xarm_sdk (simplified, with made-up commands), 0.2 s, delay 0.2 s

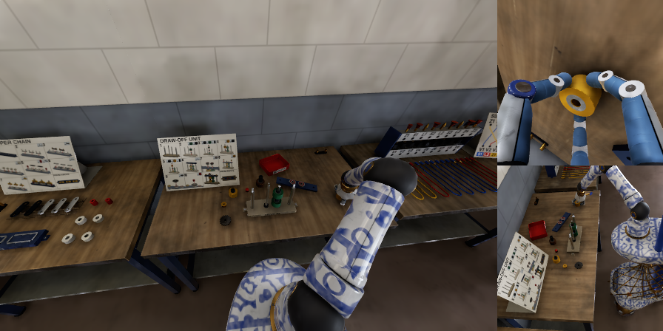R 520 -414 883, 25 -37 -90, 16 93 -34, 41, tips 0 -20 146, 16 8 147, -41 23 150. Base. Camera 23 144 1621, 73 -6 -68, -8 -100 0
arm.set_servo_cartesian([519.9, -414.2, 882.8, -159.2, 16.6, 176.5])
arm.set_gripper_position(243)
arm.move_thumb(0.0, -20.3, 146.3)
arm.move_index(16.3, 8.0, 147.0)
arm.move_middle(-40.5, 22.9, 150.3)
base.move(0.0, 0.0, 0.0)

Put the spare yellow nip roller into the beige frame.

arm.set_servo_cartesian([518.2, -391.9, 925.2, -159.1, 16.7, 176.5])
arm.set_gripper_position(154)
arm.move_thumb(0.0, -17.3, 145.0)
arm.move_index(10.1, 12.1, 145.6)
arm.move_middle(-27.7, 15.5, 148.2)
base.move(0.1, 0.0, 0.0)
